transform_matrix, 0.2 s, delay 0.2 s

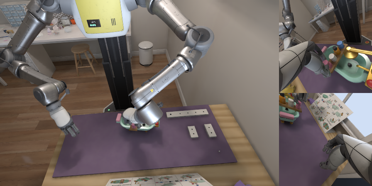R 536 -195 120, 0 0 -100, 82 57 0, 39, tips 14 23 134, 26 78 135, 7 79 135, -11 44 71. L 539 123 135, -2 -3 -100, 65 76 -3, 9, tips 17 -33 122, 18 -69 124, 7 -48 69, -11 -46 62. Base. Camera 947 163 780, -69 1 -72, 6 100 -5
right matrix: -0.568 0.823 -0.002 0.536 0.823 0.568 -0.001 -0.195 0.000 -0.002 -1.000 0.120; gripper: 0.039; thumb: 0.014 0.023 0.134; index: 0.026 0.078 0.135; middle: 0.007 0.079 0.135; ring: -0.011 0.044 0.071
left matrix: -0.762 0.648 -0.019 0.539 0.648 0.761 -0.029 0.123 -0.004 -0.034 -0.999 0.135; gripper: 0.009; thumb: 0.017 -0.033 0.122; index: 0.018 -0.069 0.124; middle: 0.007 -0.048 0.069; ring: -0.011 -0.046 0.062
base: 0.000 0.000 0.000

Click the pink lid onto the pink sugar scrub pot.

right matrix: -0.568 0.823 -0.002 0.536 0.823 0.568 -0.002 -0.195 0.000 -0.003 -1.000 0.120; ring: -0.011 0.043 0.070
left matrix: -0.762 0.648 -0.019 0.538 0.648 0.761 -0.029 0.122 -0.004 -0.034 -0.999 0.132; gripper: 0.000; thumb: 0.017 -0.038 0.121; index: 0.019 -0.064 0.122; ring: -0.011 -0.045 0.062
